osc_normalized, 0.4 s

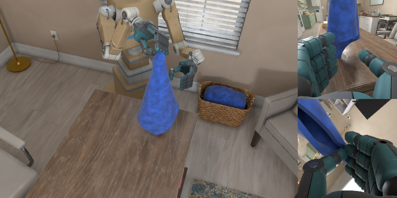R 797 -219 1329, 97 11 -21, 6 72 69, 0, tips 0 -13 179, 43 5 183, 14 5 183, -14 5 183, -43 5 183. L 698 -33 972, 49 -87 -1, -87 -49 0, 51, tips 0 40 180, 43 -37 184, 14 -37 184, -14 -37 184, -43 -37 184. Camera 1728 -751 2145, -61 31 -73, 45 89 0

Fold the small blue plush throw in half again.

[0.000, 0.000, 0.000, 0.000, 0.000, 0.000, 1.00, 0.000, 0.000, 0.000, 0.000, 0.000, 0.000, 0.000, 0.000, 0.000, 0.000, 0.000, 0.000, 0.000, 0.000, 0.000, 0.000, 0.000, 0.000, 0.000, 0.000, 0.000, 0.34, 0.000, 0.000, 0.000, 0.000, 0.000, 0.000, 0.000, 0.000, 0.000, 0.000, 0.000, 0.000, 0.000, 0.000, 0.000]
